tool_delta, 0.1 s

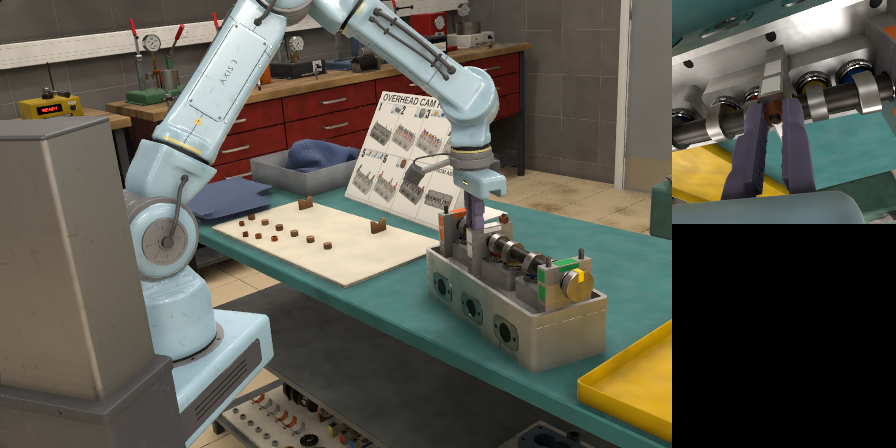R 189 370 1076, 0 100 0, -26 0 96, 12. Base. Camera 535, -3 32 95, 100 9 0

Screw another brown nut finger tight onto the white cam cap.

R498499500500500528488 B500500500
